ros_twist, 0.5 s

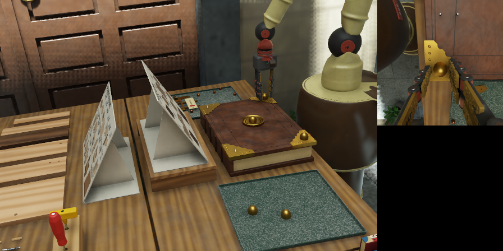R 300 -167 972, 0 0 -100, 99 -17 0, 37. Base. Camera 1263 1250 1720, -34 -82 -46, -91 42 -7

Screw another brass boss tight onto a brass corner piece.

twist: {linear: {x: 0.001, y: 0.002, z: 0.043}, angular: {x: 0.00, y: 0.01, z: 0.01}}
gripper: {position: 0.042}
cmd_vel: {linear: {x: 0.000, y: 0.000}, angular: {z: 0.000}}
